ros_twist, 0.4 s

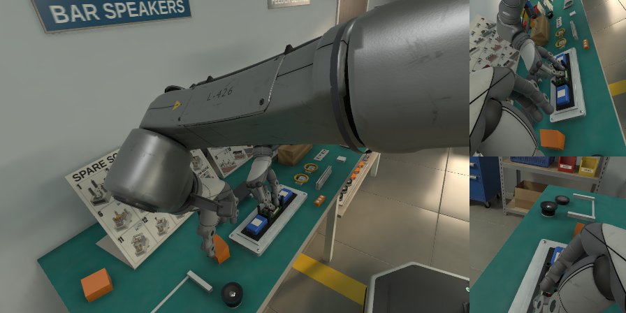R 581 200 56, -45 11 -89, 21 98 1, 0, tips 17 40 133, 18 64 134, 7 47 73, -11 44 64. L 566 486 218, 0 0 -100, -21 98 0, 66, tips 12 -10 134, 26 -92 135, 7 -92 135, -11 -44 71. Base. Camera 347 744 565, 48 -73 -49, -86 -49 -11

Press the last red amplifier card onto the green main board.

right_twist: {linear: {x: -0.001, y: -0.001, z: -0.007}, angular: {x: 0.00, y: 0.00, z: 0.00}}
right_gripper: {position: 0.000}
right_thumb: {thumb_x: 0.001, thumb_y: 0.001, thumb_z: 0.005}
right_index: {index_x: -0.002, index_y: -0.001, index_z: 0.005}
right_middle: {middle_x: 0.000, middle_y: 0.000, middle_z: 0.021}
right_ring: {ring_x: 0.000, ring_y: -0.005, ring_z: 0.023}
left_twist: {linear: {x: 0.000, y: 0.000, z: 0.000}, angular: {x: 0.00, y: 0.00, z: 0.00}}
left_gripper: {position: 0.066}
left_thumb: {thumb_x: 0.000, thumb_y: 0.000, thumb_z: 0.000}
left_index: {index_x: 0.000, index_y: 0.000, index_z: 0.000}
left_middle: {middle_x: 0.000, middle_y: 0.000, middle_z: 0.000}
left_ring: {ring_x: 0.000, ring_y: 0.000, ring_z: 0.000}
cmd_vel: {linear: {x: 0.000, y: 0.000}, angular: {z: 0.000}}
